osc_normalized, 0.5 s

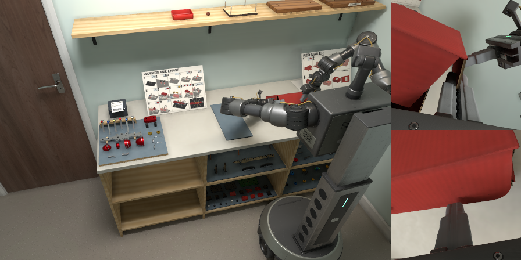R 480 -91 957, 26 18 -95, -4 -98 -20, 0. L 514 33 942, -6 -100 0, -68 4 73, 2. Base. Camera -801 983 2037, 72 -20 -66, -27 -96 0

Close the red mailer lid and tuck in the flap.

[0.013, 0.010, -0.032, 0.000, 0.000, 0.000, 1.00, 0.015, -0.003, -0.020, -0.006, -0.129, -0.002, 0.99, 0.000, 0.000, 0.000]
